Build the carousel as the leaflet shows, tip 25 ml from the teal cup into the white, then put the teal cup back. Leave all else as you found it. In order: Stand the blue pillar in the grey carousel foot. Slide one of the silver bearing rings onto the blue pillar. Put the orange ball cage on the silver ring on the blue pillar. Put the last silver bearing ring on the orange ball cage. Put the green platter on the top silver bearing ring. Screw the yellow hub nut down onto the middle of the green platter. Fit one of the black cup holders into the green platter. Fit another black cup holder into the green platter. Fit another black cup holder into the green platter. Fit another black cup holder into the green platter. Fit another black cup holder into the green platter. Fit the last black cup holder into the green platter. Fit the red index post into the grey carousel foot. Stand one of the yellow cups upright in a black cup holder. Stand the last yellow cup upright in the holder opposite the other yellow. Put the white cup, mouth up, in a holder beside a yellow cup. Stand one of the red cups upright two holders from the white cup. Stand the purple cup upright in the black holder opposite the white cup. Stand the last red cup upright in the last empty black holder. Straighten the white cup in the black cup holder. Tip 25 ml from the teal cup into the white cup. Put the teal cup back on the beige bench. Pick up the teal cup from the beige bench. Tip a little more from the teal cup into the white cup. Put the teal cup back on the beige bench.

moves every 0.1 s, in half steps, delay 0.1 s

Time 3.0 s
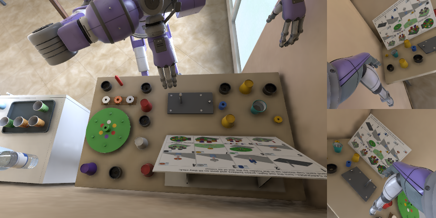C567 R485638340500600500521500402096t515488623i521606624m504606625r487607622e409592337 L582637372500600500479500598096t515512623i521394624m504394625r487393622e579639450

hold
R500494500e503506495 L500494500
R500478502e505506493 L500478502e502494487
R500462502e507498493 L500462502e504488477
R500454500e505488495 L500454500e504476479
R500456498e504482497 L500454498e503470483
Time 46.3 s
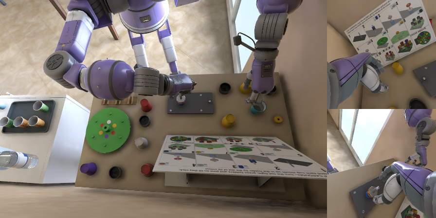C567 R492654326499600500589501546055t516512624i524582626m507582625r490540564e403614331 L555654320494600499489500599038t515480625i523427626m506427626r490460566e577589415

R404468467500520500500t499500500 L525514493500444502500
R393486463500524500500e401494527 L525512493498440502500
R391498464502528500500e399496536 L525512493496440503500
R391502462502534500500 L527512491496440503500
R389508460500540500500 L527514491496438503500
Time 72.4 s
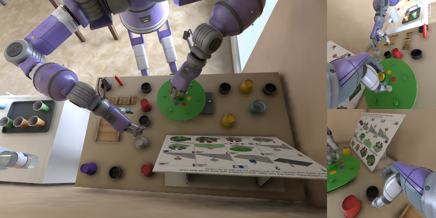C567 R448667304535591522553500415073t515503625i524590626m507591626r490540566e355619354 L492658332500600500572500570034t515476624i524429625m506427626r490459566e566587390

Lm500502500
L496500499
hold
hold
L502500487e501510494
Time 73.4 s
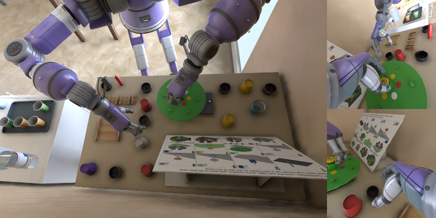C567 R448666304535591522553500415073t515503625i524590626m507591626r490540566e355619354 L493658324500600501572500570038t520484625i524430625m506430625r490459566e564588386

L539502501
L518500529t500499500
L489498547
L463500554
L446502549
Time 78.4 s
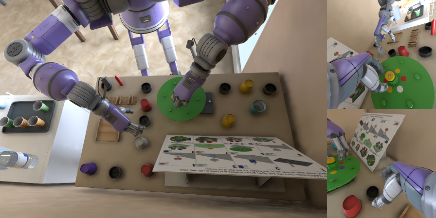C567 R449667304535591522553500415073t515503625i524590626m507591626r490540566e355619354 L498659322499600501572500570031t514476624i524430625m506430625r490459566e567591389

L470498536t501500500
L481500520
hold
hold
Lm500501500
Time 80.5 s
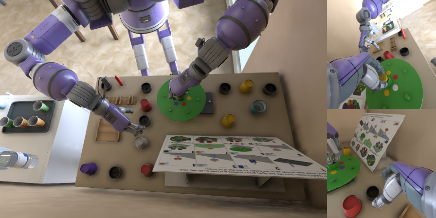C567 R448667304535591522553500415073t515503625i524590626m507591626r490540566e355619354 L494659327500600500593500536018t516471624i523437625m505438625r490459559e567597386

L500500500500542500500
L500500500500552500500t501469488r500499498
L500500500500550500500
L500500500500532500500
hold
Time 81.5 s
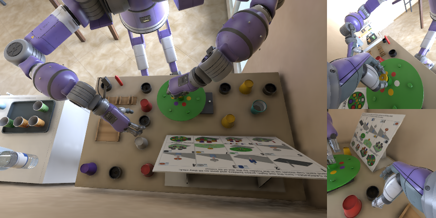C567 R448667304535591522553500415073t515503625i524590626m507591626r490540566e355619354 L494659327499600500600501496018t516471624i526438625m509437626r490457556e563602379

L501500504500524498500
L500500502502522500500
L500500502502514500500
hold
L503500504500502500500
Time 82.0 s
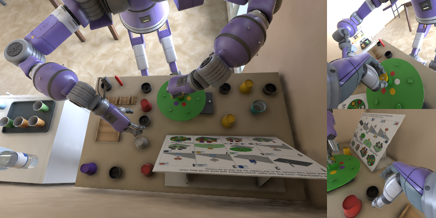C567 R448667304535591522553500415073t515503625i524590626m507591626r490540566e355619354 L493659327500600500598500480019t516471624i524437625m510437626r490457556e561603376

hold
Lt501467486i497515494m496518491
Lt500488497i499505499m498506498
L500500502500502500500t500501500i500499500m501500500
L500500502500504500500t500501500m501499500
Lt500501500i500499500m501498500
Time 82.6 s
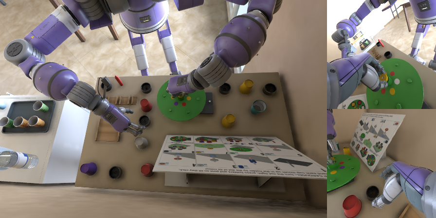C567 R448667304535591522553500415073t515503625i524590626m507591626r490540566e355619354 L494658327500600500598500479021t516472625i524436625m508436626r490457556e561603376

Lt500501500i500498500m501498500
Lt500505499i500494500m501494499r500501502
L502500500500484500500t499507500i500492500m499491499r500501505
L500500498500464500500t499505500i500494500m498494499r500502506
L500500500500444500500t499501500i500498500m497498500r500502506e527490534
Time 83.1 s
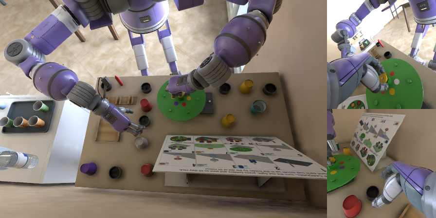C567 R448667304535591522553500415073t515503625i524590626m507591626r490540566e355619354 L494659327500600500599500486036t516479624i524428625m509427625r490459559e563602378

L500500500500430500500m498501500r500501505
L500498500500424500500
L500500500500428500500
L500500500500440500500r500500501
L500498500500456500500
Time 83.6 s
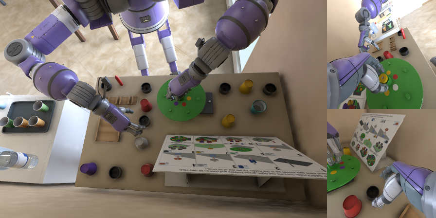C567 R448667304535591522553500415073t515503625i524590626m507591626r490540566e355619354 L494659327501600500591499541037t515479624i524428625m506427625r490460565e567596386

L498498502500476500500
hold
hold
hold
Lt500496500i500505500m500505500
L502500500498500502500
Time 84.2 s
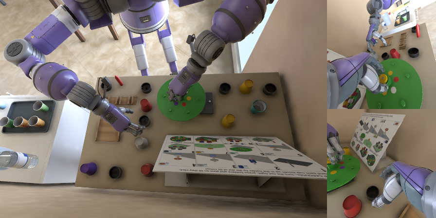C567 R448667304535591522553500415073t515503625i524590626m507591626r490540566e355619354 L494658327501600500581499559036t515479624i524428625m506427625r490460566e567591388

Lt500496500i500505500m500505500
L500500500500502500500t500496500i500505500m500505500
Li500505500m500505500
L500502500500506500500t500496500i500505500m500505500
L502502500500522500500t501493498i499503499m500504498
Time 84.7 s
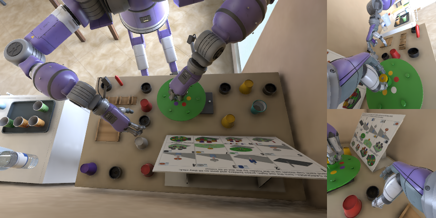C567 R448667304535591522553500415073t515503625i524590626m507591626r490540566e355619354 L494658327500600500582500558023t515474624i524435626m506435626r490460566e567591388

L502500500500540500500t502476492i498511496m499511495r500499498
L500500500500550500500t504462483i497520492m499518491r500500497
L500500500500550500500t504459480i497522491m499520490r500500497
L498500500500532502500t503459480i496523491m499521490r500500497
Lr500500497
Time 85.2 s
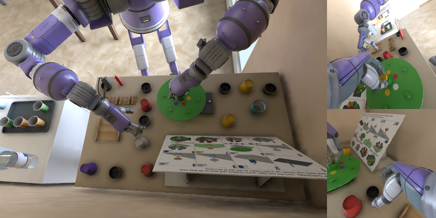C567 R448667304535591522553500415073t515503625i524590626m507591626r490540566e355619354 L494659327500600500597500525017t519470624i526437625m505438624r490460563e567599384

L498500502500502500500t500460479r500500497
Lm503517491r500499497
R500504500i500499500m500497500 L500500498t499468486i497518493m503515492r500500498
R507520505500502500500t500502500i500497500m500495500 L500500498500502500500t499489497i499506498m501505498r500500501
R512538510m500495500 Lt500501500i499500500m499500500
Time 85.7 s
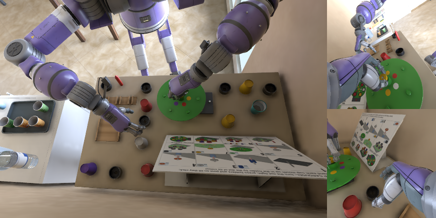C567 R448667304535591522553500415071t515503625i524590626m507589626r490540566e355620354 L494659327499600500597501523017t519470624i525437625m503439624r490459559e566599384

R516548511i500497500m500495500 Lt500501500i499499500m499499500
R516546511t500502500i500497500m500495500 L500500500500502498500t500501500i500498500m499499500
R514538510498500500500i500497500m500495500 Lt499501500i500498500m499498500
R509526506t500502500i500496500m500495500 L500498500500502500500t499505500i500495500m500494500r500500501
R505514503t500502500m500495500 L500490500500500502500t497509500i500492500m502490500r500501503
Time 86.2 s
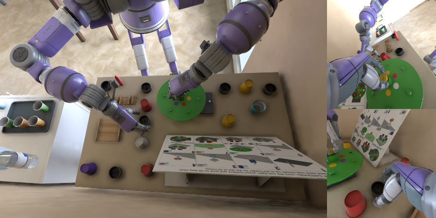C567 R452677307535591521553500415063t515506625i524585626m506582626r490540566e357624353 L494659327500600500598500521022t519473624i525434625m501437625r490459560e566599383

Rt500503500i500496500m500495500 L500480500500496500500t497507500r500501504
Ri500496500m500494500 L500476500t497503500i499497500m503495500r500500504
Rt500502500i500496500m500494500 L500478500m503498500
Rt500503500i500495500m500494500 L500488500
Ri500494500m500494500 L500496500r500500501
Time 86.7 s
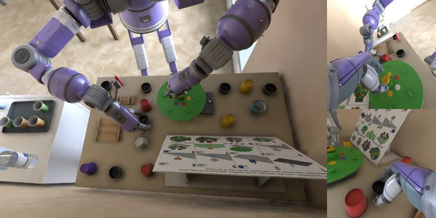C567 R453679307535591521552500415052t515509625i524579626m506573626r490540566e357625353 L494654327500600500597500523039t515480624i524426625m505427625r490460565e566597384

Rt500504500i500494500m500494500
Rt500504500i500494500m500494500
Rt500500499i500493499m500500499
Ri500493499m500500499
R500496500i500494500 L502498502t500503500i500497500m500497500
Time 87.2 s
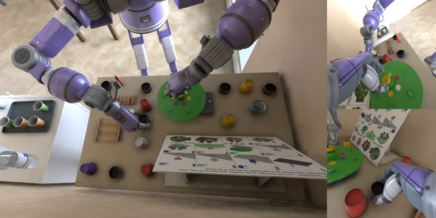C567 R453679307535591521552500415043t515511625i524570626m506568626r490540566e357625353 L494653327500600500597500523039t515480624i524427625m506427625r490460566e566597384

R500478500t500510500i499498500m500495499r500500499 L513484504500496500500t500508500i500491500m500491500
R504458501500498500500t501519499i499496499m500492498r500500497 L530470509500492500500t500513500i500486500m500486500
R521436504500492500500i499495498e510472488 L560476517500486500500t500514500i500486500m500486500
R542422506500484502500i499493498m499492497r500500497e524468475 L588490526500480500500
R567422512500474502500r500500497e549472458 L603506529500472500500
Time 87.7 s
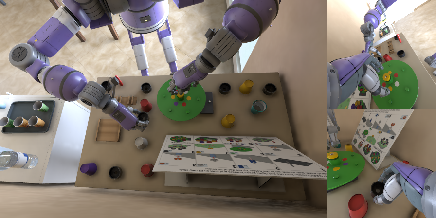C567 R456669307534591522556499417040t515512625i524569626m507567626r490540563e359620350 L503649330500600500595500530068t515495624i524411626m506411625r490460566e573596395

R588428516500466500500t501516498r500500497e568474448 L608520532500464500500
R601444517500466500500i499492498r500500497e579478446 L608528532500460500500
R599464516500470500500t501517498r500501497e584486451 L604536531500462500500
R569496511500480500500m500491497r500501497 L593542527502470500500
R538520507500490498500t501518498 L580548524502478500500
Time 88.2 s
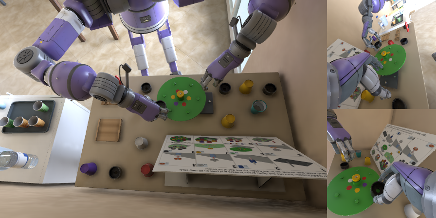C567 R479654312525592531576500436040t515512625i523568625m506566625r490541558e378615338 L531656338499600499581501559073t515497624i524409626m506409625r490460566e582606420

R515522503500496498500t501519497i499491498r500501498 L552548515500486500500
L530542509500492498500
Rt501520497m500490497r500501499 L511524504
Rr500501500 L502508500
Rt501520497i499490497m500490496 L500502500500500500500
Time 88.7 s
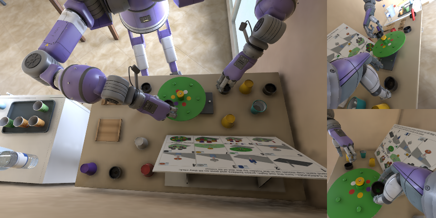C567 R482657312525592531578500438040t515513624i524568626m506567625r490542556e380617337 L541665341500600500575500567073t515497624i524409626m506409625r490460566e583609425

Rt501521497 L500500500
Rm499489496
Rm499490496
hold
hold
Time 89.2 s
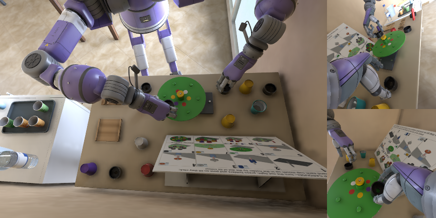C567 R482657312525592531578500438039t515513625i524568625m506566625r490543556e380617337 L541665341500600500575500567073t515497624i524409626m506409625r490460566e583609425

R506514497496500503500t502533492i498485495m500485493
R509528494493500505500t504546485i497478493m499479490
R507530495t504547484i497478492m499478490
R504526497496500503500t504548483i497476492m499476489
R500524500i497475491
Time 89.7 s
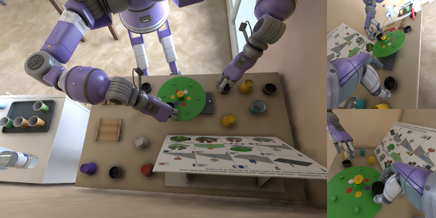C567 R483662312523593528578500438038t515514624i523568625m505566625r490543556e381618337 L541665341500600500575500567073t515497624i524409626m506409625r490460566e583609425

R500524500
R500526500
R498532500
R498532502
R498528502m506481491
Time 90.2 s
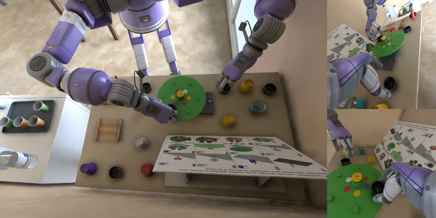C567 R483664311524593527578498438036t517514624i522568625m499562624r490543556e382620337 L541665341500600500575500567073t515497624i524409626m506409625r490460566e583609425

R498514502
R501500504e498492500
R501490504e498488500
R501484504t502547483m504478489e498490500
R501486504e498494500
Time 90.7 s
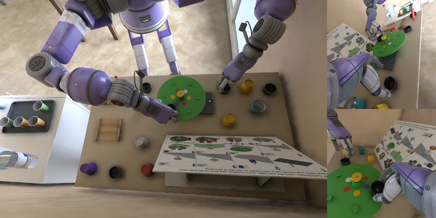C567 R483664311522594527578499438037t518515624i523569626m501564625r490543556e382619337 L541665341500600500575500567073t515497624i524409626m506409625r490460566e583609425

Re498496500
hold
hold
R503494506502500500500t501526495i499487497m501487495 L500520502t500494500i500504500m500505500
Rt501500500i500500501m500499500 L500542502
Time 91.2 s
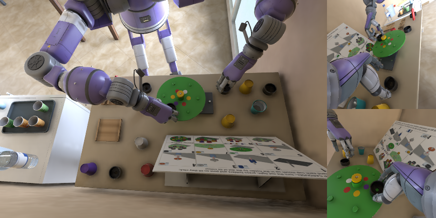C567 R483663311522594527578499437037t518514624i523569626m505565626r490543556e382618337 L541665341500600500575500567073t515497624i524409626m506409625r490460566e583609425

R503494506502500500500t500499500i500501500m500501500 L500552502t500495500i500504500m500505500
R503494504502502500500t500499500i499501500m500502500 L500548502t500495500i500504500m500505500
Rt501500499i499502499m500502499 L500540502i500504500m500505500
Rt501499499i500503499m500502499 L500528500t500496500i500504500m500505500e501510496
R500490500500498500500t500497499i500508499m500512499r500499504 L500516500t500496500i500505500m500505500e500508498
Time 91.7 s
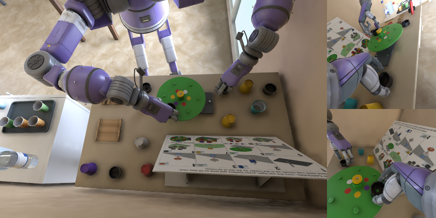C567 R483662311522594527577500436044t518511624i523571626m504568626r490543556e382618336 L541678341500600500575500567057t515489624i524416626m506418625r490460566e583612423

R500480500500496498500t498493500i500512500m501517500r500498506 Lt500496500i500505500m500505500e500504500
R500476500t498497501m501513500r500498507 Lt500496500i500505500m500505500
R498484500t498501501i500505500m501505500r500499505 Lt500496500i500505500m501505500
R500490500t499504500r500500504 Lt500496500i500505500m501504500
Rt499503500m501500500r500500502 Lt500501500i500505500m500499500
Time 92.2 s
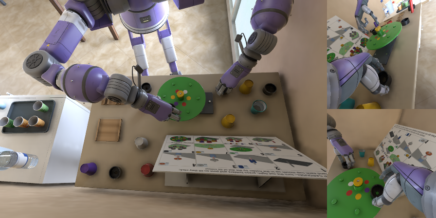C567 R483658311523593527578499438062t516506624i523583626m505584625r490540564e381617337 L541679341500600500575500567045t515484624i524423626m506425625r490460566e583612423

Li500506500m500499500
Lt500495499i500502499m500503499
Lt501485498i499504499m500507499r500500498
Lt502477496i499507498m499510498r500500497
R498498502t500497500i500503500m500503500 L500496500i499509498r500500497
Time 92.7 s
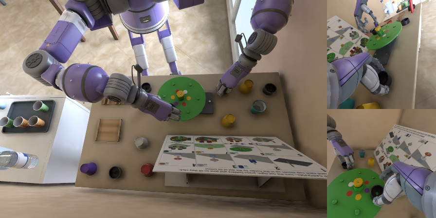C567 R483657311523593527578499438059t515509624i523584625m506584625r490540566e382616336 L541679341500600500575500567041t515483624i524426625m506426625r490460565e583612423

R494484509498494502500t500493500i500507500m500507500 L500482500t501479496i499511498m500511497r500500497
R484468521494484503500t500494500 L498464498r500500497
R467470543491472506500e472478513 L489446494r500500497
R452482560489460508500 L473436487i499510498r500499497e500484488
R450494567487452507500 L452432472
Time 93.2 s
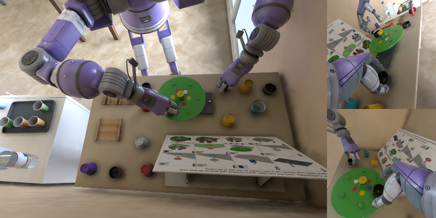C567 R479653316517595526585499447072t515503624i523590625m506591625r490540566e378614338 L541672341500600500575500567040t515482624i524427625m506427625r490460560e583610424

R451504564483446507500 L434436464r500499497
R456508559483442505500 L422438456
R456512559483442505500 L416450455
R456518559482444503500e471508518 L416468455r500499499
R455522562482444499500e467508520 L423484458e470472428
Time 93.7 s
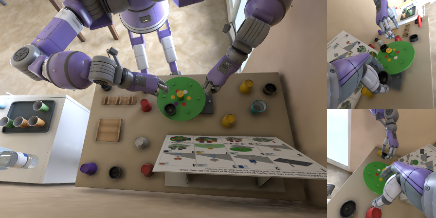C567 R466653332502599515600499493073t515503624i523591625m506591625r490540566e370615342 L523656331500600500575500567040t515482624i524427625m506427625r490458556e579601409

R451534562484448499500 L445508470e478490449
R452542560487458498500 L471524485e489504472
R467542543491470498500 L489518494
R482538524496482499500 L498508498
R494524509498492500500
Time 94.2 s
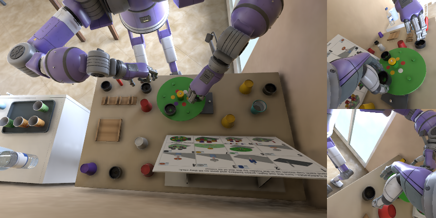C567 R454663347500600500594500535073t515503624i523591625m506591625r490540566e360620349 L511657324500600500575500567040t515482624i524427625m506427625r490457556e574598397

hold
R500502500
hold
hold
L500514502498500500500t503467490i498516496m499516494
L501528504496500503500t505455483i497522494m499522491
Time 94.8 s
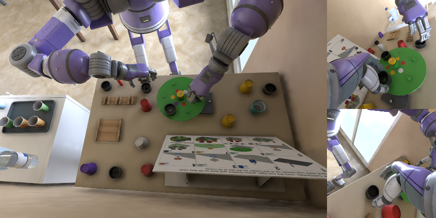C567 R454665348500600500593500537073t515503624i523591625m506591625r490540566e360620350 L511657324500600500575500567040t515482624i524427625m506427625r490457556e574598398

L499532504t505455482i497523493
L500528502t505455482i498524493m499524491
L500524500
L500520500t504461487i498520495m500520493r500499499
L500526502t503464489i498518496m500518494
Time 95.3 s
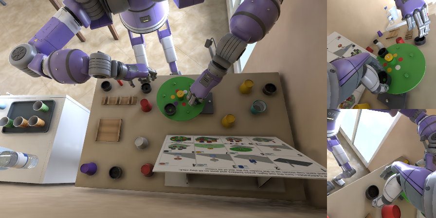C567 R454665348500600500593500537073t515503624i523591625m506591625r490540566e360620350 L511664325498600498575503567039t515481624i524428625m505427625r490457556e575600398

L500532502t504460486i497520495m500520493
Lt505456483i497522494m500522492
L503524504t505454481i497523493m500522492r500500501
L503510504
L503496504
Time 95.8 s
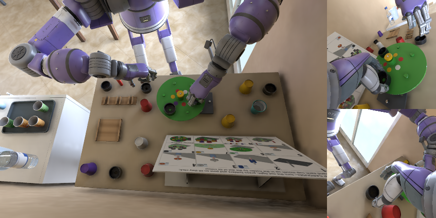C567 R454665348500600500593500537073t515503624i523591625m506591625r490540566e360620350 L510665324498600497574504567038t515482624i523429625m506428624r490456555e575601397

L502488502i498523493
L500482502
L500484500
hold
hold
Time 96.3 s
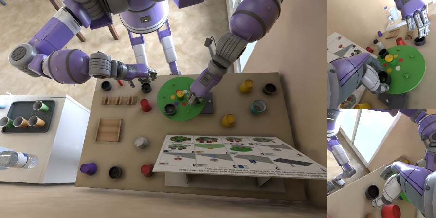C567 R454665348500600500593500537073t515503624i523591625m506591625r490540566e360621350 L511663325499600499575502567038t517481624i524428626m506427625r490456556e575600398

hold
R500522502t500505500i500495500m500495500 Lt501476494i498513497m500512496
R502542502 Lt500501500i500501500m500501500
R502550500t500505500i500495500m500495500 L500492500498502500500i500499500m500499500
R500548500t500504500i500495500m500495500 Lt500501500i500498500m500499500
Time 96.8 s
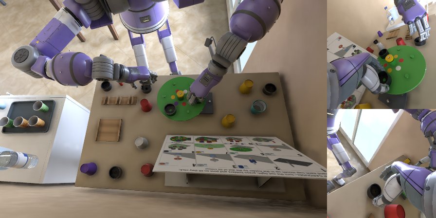C567 R454672348500600500593500537063t515508624i523586625m506586625r490540566e360624350 L511662325499600498575503566043t517484625i525426626m506426626r490456556e575599398

R500540500t500504500i500495500m500495500 L500500502500504500500t500501500i500498500m500498500
R500528500t500504500i500495500m500495500 L500500502t500501500i500498500m500498500
R500516500t500504500i500495500m500495500 L500492502502498500500t499507499i500493499m500492499r500502504
Rt500504500i500495500m500495500 L500482500502496500500t499508500i499491500m500490500r500503506
Rt500504500i500495500m500495500 L500482500t499505500i499494500m500494500r500503507
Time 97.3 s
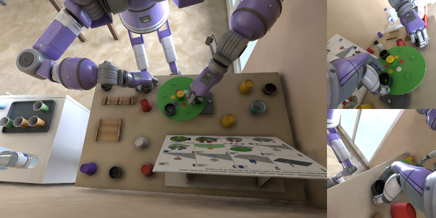C567 R454679348500600500593500537051t515513624i523578625m506579625r490540566e361627350 L511660325499600498575502566053t517488624i524420625m506419625r490458558e575599398

Rt500504500i500495500m500495500 L500482500500498500500t499501500m500499500r500501505
Rt500504500i500495500m500495500 Lr500500504
Rt500499500i500498500m500495500
Rt500507499i500498499m500498499
Rt501516498i500495499m500495498r500500497
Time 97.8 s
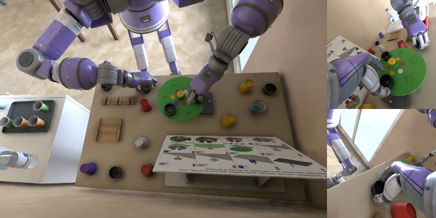C567 R454679348500600500593500537043t515515624i523573625m506573626r490540566e360627350 L511657325499600498574502567059t515491624i524416626m506416625r490460566e575598399

Rt501523495i499492498m500493497 L500500500
Rt501520496i499491498m500491497r500500497
R500496500t501520496i499489498m500489497r500500497 L502498500t500503500i500497500m500497500
R500478500500498500500i499488498 L515484501500494500500t500507500i500493500m500493500
R504458497r500500497e503474493 L532472506500488500500
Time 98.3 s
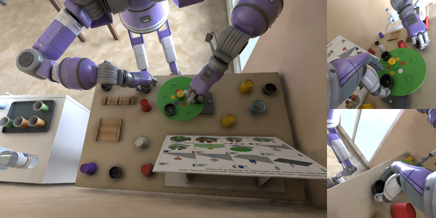C567 R454677348500600500593500537040t515518624i524573625m507574625r490541561e360626350 L512656325499600498573502568066t515494624i524413626m506413625r490460566e575597400

R516436489500496500500 L561472511500478500500
R530424476500492500500i499489498r500501497 L586482514500468500500e524518563
R549422458500488500500 L601490515502458500500
R567428445500484500500 L603498515502450500500
R576444439500482500500m499489497r500501499 L596502514502444500500
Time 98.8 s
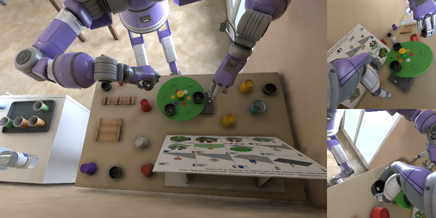C567 R462660341500600500590500544040t515518624i524573625m507573625r490542557e368620344 L532651328499600498552502586073t515497624i524409626m506409625r490460566e580600412

R574466441500486500500 L588506514502444500500
R555496457500490500500 L582508513500444500500
R530522476e538504487 L580508513500442498500
R510522490498498500500 L582510513502442498500
L586512512502442500500
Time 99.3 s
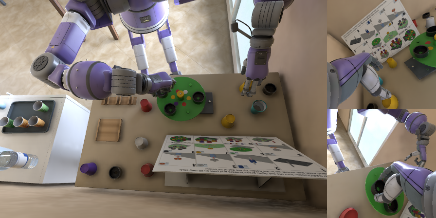C567 R476657330500600500585500553040t515518624i524573625m506573625r490542556e387618334 L555653332499600499501501600073t515497624i524409626m506409625r490460566e582606426

L594518515502444500500
R500502500 L601524515502448500500
L599530516502456498500
L586536514502466498500
L561538509500476498500
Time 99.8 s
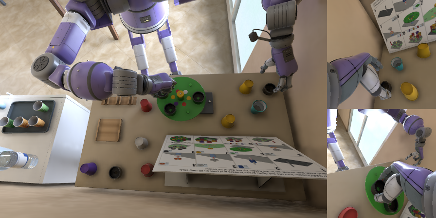C567 R476657329500600500585500553040t515518624i524573625m506573625r490542556e388618334 L582660336499600500454500589073t515497624i524409626m506409625r490460566e583611433

L536536505500484500500
L515522501
hold
L500500500500500498500
Rt502521496i498489498r499501499
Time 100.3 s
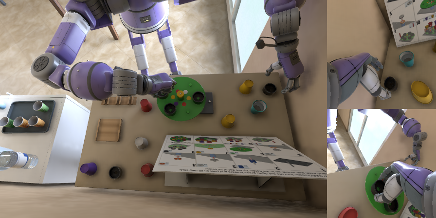C567 R476657329500600500585501553040t515518624i524573625m506573625r490542556e388618334 L587665337499600500448500585073t515497624i524409626m506409625r490460566e583612433

hold
hold
R502514500502500500500t503532491i498483496m500484495r500500501
R502528502t505544483i498477493m500478492
R502532502502500500500t505545482m499478491
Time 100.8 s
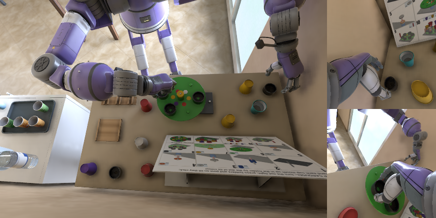C567 R476659330500600500585500553039t516518624i523572625m506572625r489543556e388619334 L587665337500600500447500585073t515497624i524409626m506409625r490460566e583612433

R500524500t505546481i497475492m499477491
R500522500t504546481r500500499
R500522500m500476491
R500524500
R500530500
